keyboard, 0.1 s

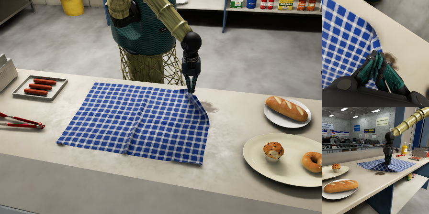R 88 843 1088, 1 100 0, 100 -1 -5, 3. Camera 940, -4 66 75, 100 6 0

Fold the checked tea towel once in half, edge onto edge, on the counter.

> a21 r7 s10 q2 z3
